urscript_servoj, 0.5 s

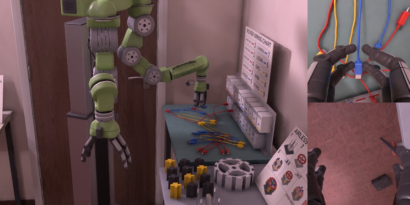R joints 63 5 74 40 105 165 38, 296 -617 265, 0 0 -100, 100 7 0, 126, tips 18 -74 147, 18 74 147, -18 74 147, -18 -74 147. L joints 43 -23 57 68 46 -128 -88, 351 445 75, 1 0 -100, 1 100 0, 8, tips 19 12 147, 18 -12 147, -18 -14 148, -18 14 148. Torso joints 824. Base. Camera 847 -1629 918, -33 87 -37, 93 36 1
servoj([1.0960, 0.0821, 1.2914, 0.6900, 1.8278, 2.8799, 0.6614]) # right
rq_move(0) # right
set_thumb([0.018, -0.074, 0.147]) # right
set_index([0.018, 0.074, 0.147]) # right
set_middle([-0.018, 0.074, 0.147]) # right
set_ring([-0.018, -0.074, 0.147]) # right
servoj([0.7453, -0.4012, 1.0010, 1.1873, 0.7976, -2.2261, -1.5298]) # left
rq_move(239) # left
set_thumb([0.019, 0.012, 0.147]) # left
set_index([0.018, -0.012, 0.147]) # left
set_middle([-0.018, -0.014, 0.148]) # left
set_ring([-0.018, 0.014, 0.148]) # left
set_torso([0.824])
set_base([0.000, 0.000, 0.0000])

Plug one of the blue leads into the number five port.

servoj([0.4812, -0.3161, 1.0608, 1.0149, 0.7679, -2.1854, -0.9849]) # left
rq_move(238) # left
set_middle([-0.018, -0.007, 0.145]) # left
set_ring([-0.018, 0.007, 0.145]) # left
set_base([0.000, 0.000, 0.0001])
